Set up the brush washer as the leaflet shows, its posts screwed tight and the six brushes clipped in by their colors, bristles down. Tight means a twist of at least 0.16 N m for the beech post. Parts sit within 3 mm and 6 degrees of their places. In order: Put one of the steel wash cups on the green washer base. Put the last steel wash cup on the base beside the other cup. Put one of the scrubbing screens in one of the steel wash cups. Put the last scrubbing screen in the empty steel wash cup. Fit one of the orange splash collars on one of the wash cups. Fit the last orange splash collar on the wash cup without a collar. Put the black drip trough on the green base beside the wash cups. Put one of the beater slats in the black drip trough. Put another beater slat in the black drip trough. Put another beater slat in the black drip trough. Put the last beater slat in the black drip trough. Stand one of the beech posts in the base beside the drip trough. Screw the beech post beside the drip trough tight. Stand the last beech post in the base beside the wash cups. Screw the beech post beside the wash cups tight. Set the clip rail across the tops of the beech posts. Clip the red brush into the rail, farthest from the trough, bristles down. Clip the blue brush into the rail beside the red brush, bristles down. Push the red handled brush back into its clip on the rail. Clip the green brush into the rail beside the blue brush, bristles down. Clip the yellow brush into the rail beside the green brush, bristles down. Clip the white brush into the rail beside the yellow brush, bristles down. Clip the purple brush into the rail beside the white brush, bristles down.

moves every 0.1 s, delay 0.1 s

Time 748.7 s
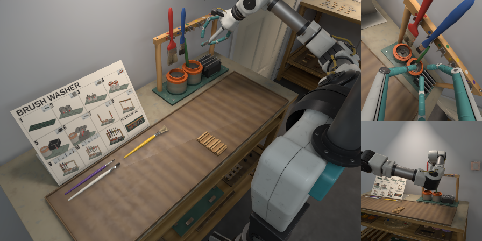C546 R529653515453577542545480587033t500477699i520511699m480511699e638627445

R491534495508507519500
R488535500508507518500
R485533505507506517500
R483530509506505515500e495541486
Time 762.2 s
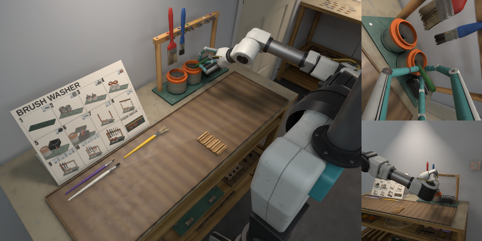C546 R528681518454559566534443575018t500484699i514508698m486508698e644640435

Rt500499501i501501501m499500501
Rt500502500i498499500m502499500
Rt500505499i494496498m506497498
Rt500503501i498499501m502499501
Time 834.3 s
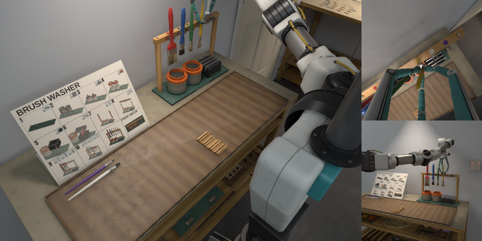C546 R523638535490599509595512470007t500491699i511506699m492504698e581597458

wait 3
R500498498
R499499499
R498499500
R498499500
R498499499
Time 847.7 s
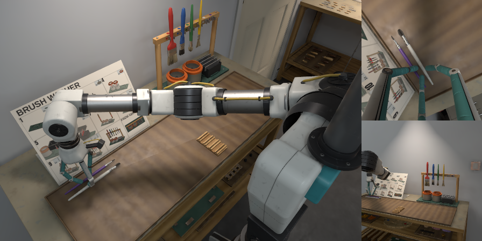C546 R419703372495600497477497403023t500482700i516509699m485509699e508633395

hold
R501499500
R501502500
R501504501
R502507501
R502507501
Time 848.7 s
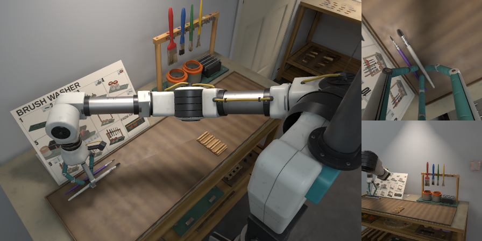C546 R420706373496600497477497403023t500482700i516509699m485509699e509635396

R501506498
R501505499
R501504499
R500504499
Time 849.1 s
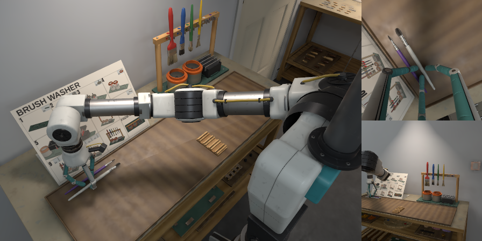C546 R420708372496600497477496403023t500482700i516509699m485509699e509636395

R500503499
R500502499
R501501499
R501501499
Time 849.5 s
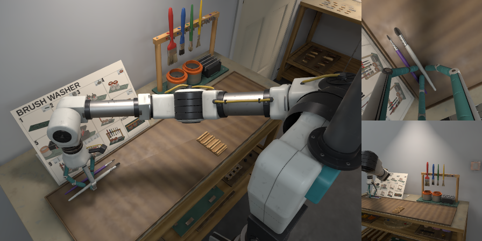C546 R420710372496600497477496403023t500482700i516509699m485509699e509636395

R501501499
R501501499
R501501499
R501499499
Rt500500499
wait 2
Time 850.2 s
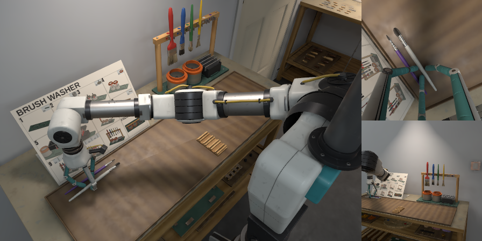C546 R420710372496600498477497403022t500482699i516509699m485509699e509636395

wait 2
Rt500499500
R500499499500498500500
R499499499500496500500t500503499i494497498m505497498
Rt500501500i498499500m501499500
Rt500506501i497498501m503498501
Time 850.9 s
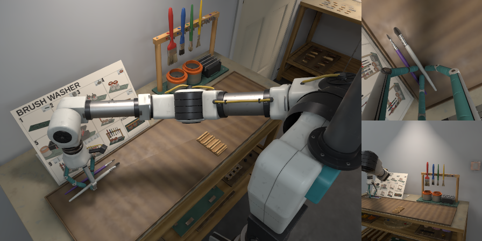C546 R420710372496600497479496402018t500483698i513507698m487508698e509636395

Rt500508501i498499501
Rt500504500i496498500m503498500
Ri498499499m501499499
Rt500503498i493496497m506496497
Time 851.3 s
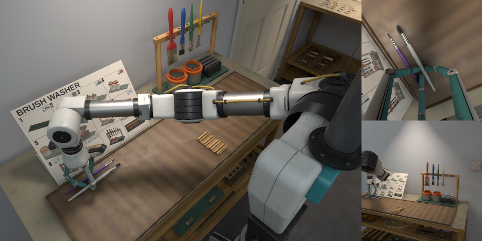C546 R419710372496600497480496402013t500488699i512507700m489506700e509636394

Rt500505498i493495497m507497498
hold
Rm503501499
Ri493495497m503501499
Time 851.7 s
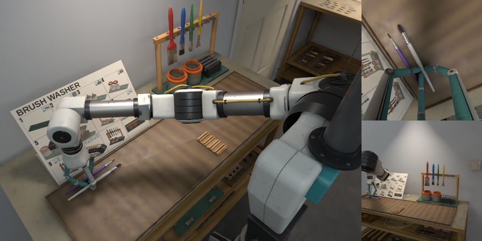C546 R419710372496600497480496402009t500490698i512507699m491503698e509636394

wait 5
R501499500i493494498m504502500
hold
hold
R501498500
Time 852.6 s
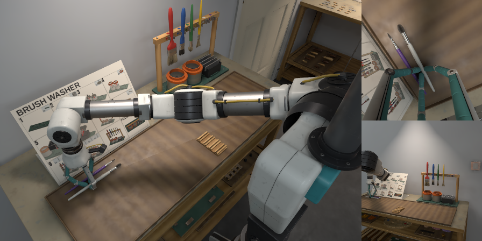C546 R420710372496600497480496402009t500490698i512507700m491504699e509636394

R502496500t500502500i493493497
R502493501501500499500
R504490502502499499500i493496497m504498498
R506488504504497497500t500502499
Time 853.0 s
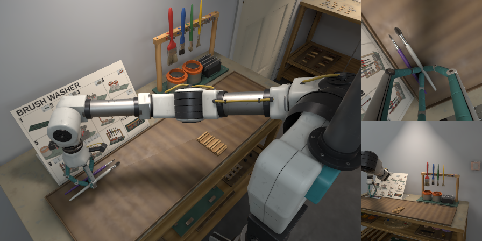C546 R420709373496600498480497402008t500490699i512505700m492505699e509636395

R511487505506495495500
R515488508508491493500t500503499i492497498m504499499
R519489510510488492500
R522492512512484491500e498488504
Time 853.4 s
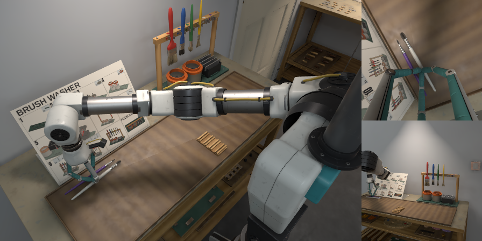C546 R423705375501600504486504401000t500493698i506503697m495503697e508633395

R497500497498503502500t500496502i503502502m497502502e500501498
Rt500501500i497499499m502499499
Ri496498499m504498499
R496501496t500504498i495497498
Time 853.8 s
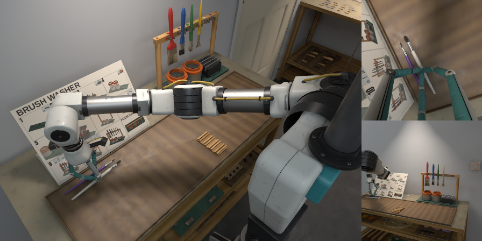C546 R424705376502600505487505401001t500492698i505503698m494503698e508632396

Rt500502499m504498499
R501499499500500500500
Rt500498502i503502502m498502502
Rt500499501i498499500m502500500
Rt500503499i495498498m505498498
Rt500500501i502501500m498501500
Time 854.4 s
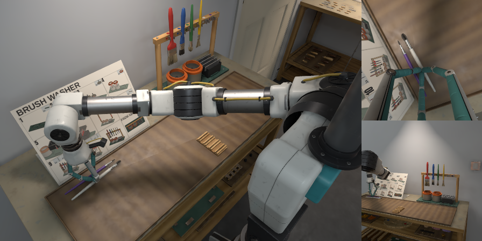C546 R423705375501600504486504401001t500492699i506503699m494503699e508633395

R501499499500499500500t500499501
R501498499500496500500i502502501
R502496499500492500500t500496500i504503501m496502501
R502495499499487500500t500491500i508505501m492505501
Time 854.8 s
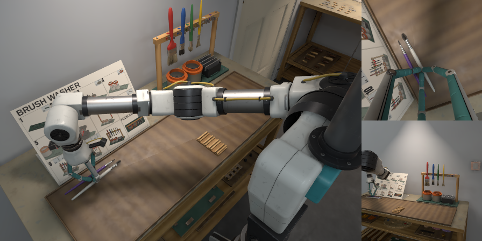C546 R423705375501600504488504401005t500491700i508504699m492504699e508633395

R503495499499483500500
R503495500498479501500
R503495500498477501500
R503495501498475501500
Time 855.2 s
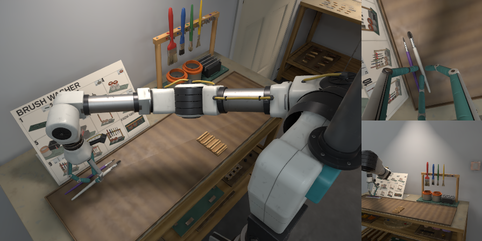C546 R424704375500600502507502400022t500482700i515509700m485509700e509633397

R503496500498475500500
R503497501498474500500
R503499501498474500500
R502500501498474500500
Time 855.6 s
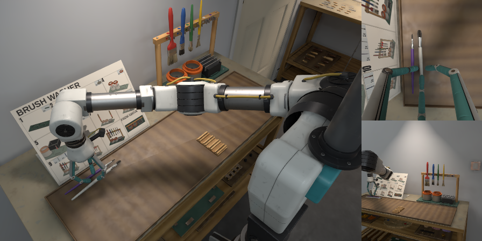C546 R425703374499600500534500406023t500482700i515509700m485509700e510633400

R502500501498475500500
R502500501498475500500
R503500502498476501500
R503501501498478501500
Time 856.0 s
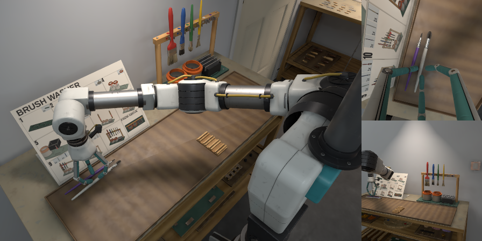C546 R425703374500600497559498419023t500482700i515509700m485509700e511633402

R503501500498482500500
R502501499499485500500
R501500499499489500500
R501500499500493500500
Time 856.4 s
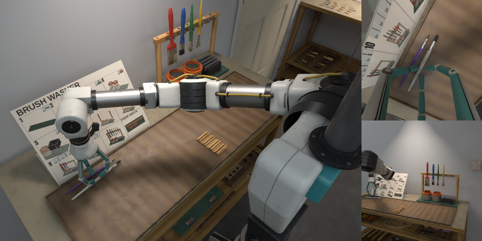C546 R427704375500600496574497433023t500482700i515509700m485509700e513633404

hold
hold
hold
hold
R500501499
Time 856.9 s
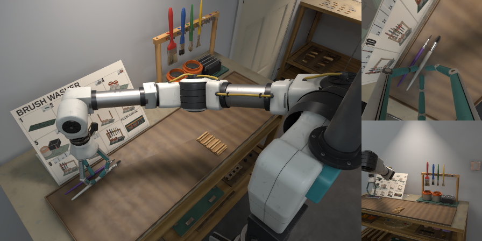C546 R427704374500600495577497436023t500482700i515509700m485509700e513633405

R500503499500499500500
R500505499
R500506499
R500507499500499500500
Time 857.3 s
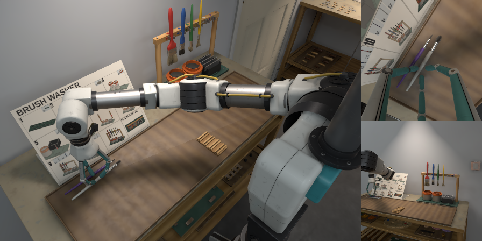C546 R427705375500600495578497437023t500482700i515509700m485509700e513634404

R500507499
R501507499
R501506499
R501505499
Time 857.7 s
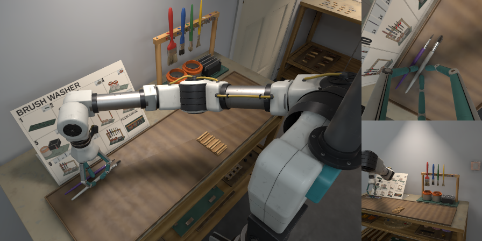C546 R427708375501600495578497438023t500482700i515509700m485509700e513634404

R500504499
R500503499
R500502498
hold
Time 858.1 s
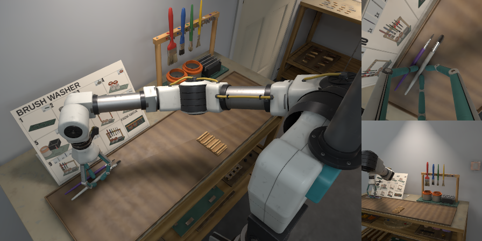C546 R427709375501600495578497438023t500482700i515509700m485509700e513635404

R501501499
hold
R501501500
hold
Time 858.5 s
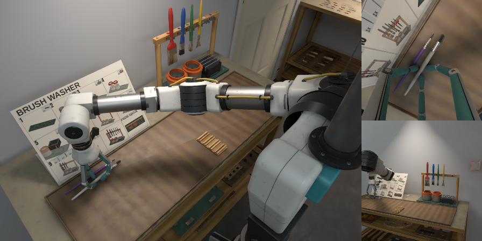C546 R427710375500600495578497438023t500482700i515509700m484509700e513636404

R500501500
hold
R500499499i501500500
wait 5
Rt500503500i497498500m503498500
Rt500504499i495497498m505497498
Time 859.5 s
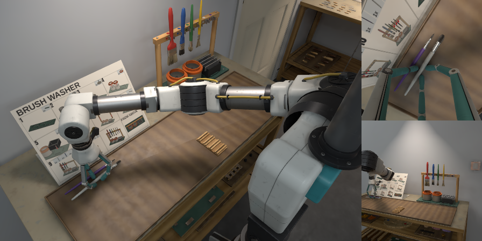C546 R427710375500600495578497438023t500482700i516509700m484509700e513636404

Rt500508497i489494496m510494496
Rt500501500i499500500m500499500
Ri502500501
R500499499t500504499i498497499m502497499
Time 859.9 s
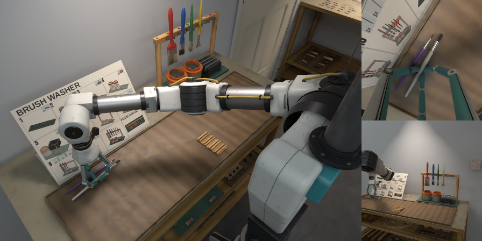C546 R427710375500600495578497438012t500486699i509507698m491507698e513636404

Rt500507497i493495497m507495497
Rt500505498i496497498m505497498
R501499499t500504499i499498500m502498500
Ri500498500
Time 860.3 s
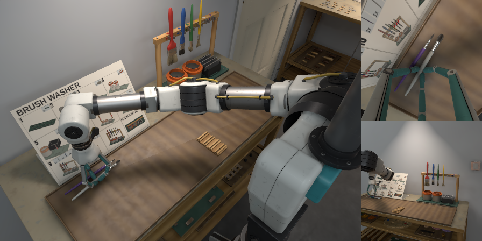C546 R426710375500600495578497438009t500486699i508506697m492506697e513635403

R501500499
Rt500503500i500498500m500498500
R501500498t500502500i501499500m499499500
Rt500501500i502499501m498499501
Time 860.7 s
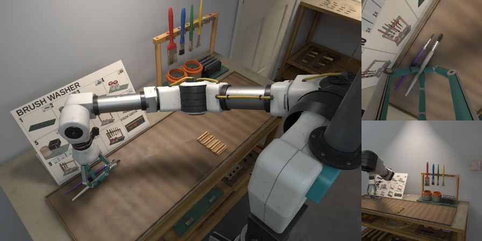C546 R427710375500600495578497438010t500486699i508507698m492507698e513636404

Rm498500501
R501501499i503500501m497500501
R500501499t500501500m498500500
hold
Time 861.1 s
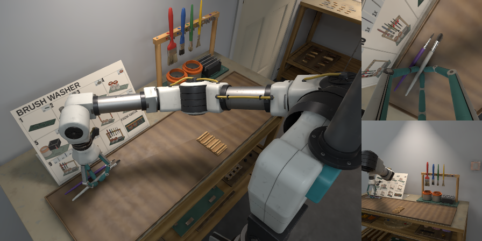C546 R427710374500600495578497438014t500486699i511507699m490507699e513636404

R501499499t500499500i501500500
hold
Rt500501500
Rt500501500
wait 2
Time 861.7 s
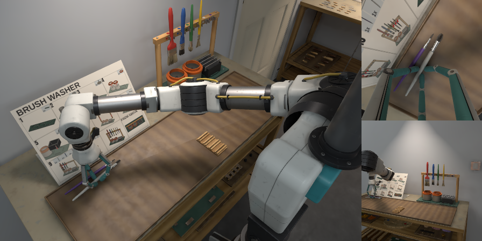C546 R427710374500600495578497438015t500485699i511508699m489507699e513636404

Rt500504499i496497499m503497499
Rt500508498i491494497m508494497
Rt500508497m509494496
Rt500509497i493494497m508494497
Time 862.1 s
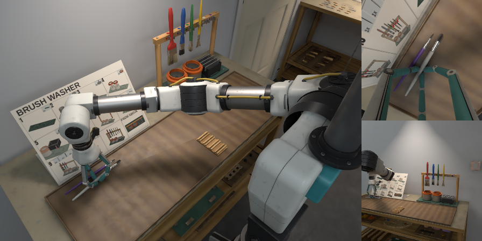C546 R427710374500600495578497438009t500486699i507506698m492506698e513636404

Ri495494498
hold
hold
hold
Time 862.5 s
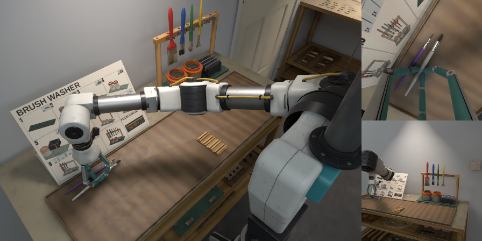C546 R427710374500600495578497438007t500487699i506506698m494506697e513636404

R501497500
R501494502500500501500
R503488505499500501500
R505483509498501502500
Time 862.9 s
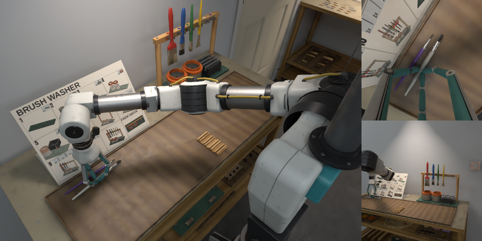C546 R427709375500600495578497438005t500488699i505505698m495505697e513636404

R509477515496502503500t500507498i497496498m503496498
R513473521494502505500
R520472531492502506500t500506498i498496498
R525471538491503507500m503496499
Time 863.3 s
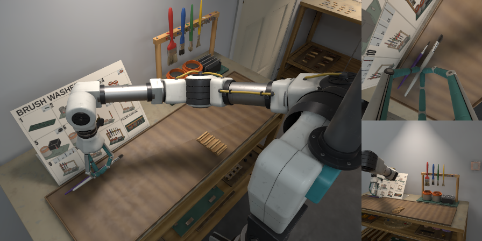C546 R429702380496599491577497436005t500488699i505506698m495505697e517635411

R530472543490503508500t500507498i497495498
R533471545490503509500i496495498m504495498
R536472545489503510500t500508498
R539473543490503510500
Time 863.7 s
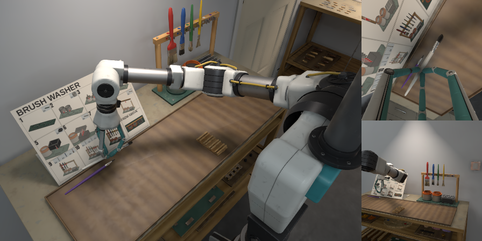C546 R438693393486597481575497434005t500488699i505506697m495505697e531638427

R541476541490503510500e564515534
R542478539491503511500t500506498i497496499m503496499
R542480538491504512500i498496499m502496499
R542479538491504512500t500505498i499497499m501497499
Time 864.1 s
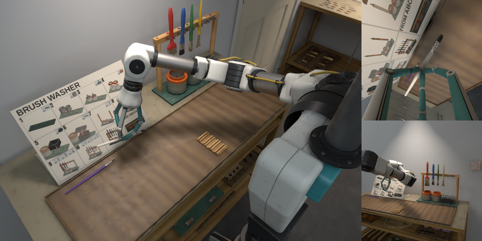C546 R450685406474592471573499432005t500488699i505506698m495505698e552642440

R543479538492505512500t500504499i500497500m500498500
R543478538492505513500t500503499i501498500m499498500
R542478538493506513500t500504499i500497499m500497499
R540478539493506514500m500498499
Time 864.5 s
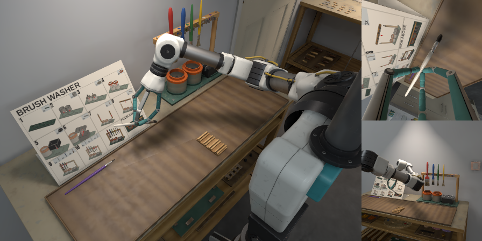C546 R462678419459584464569503428006t500488699i506506698m494506698e574645446

R540478539494506514500i500498500
R540479539494507514500t500505498i498496499m502497499
R541479539495507514500t500507498i496495498m504495498
R540479540495507514500
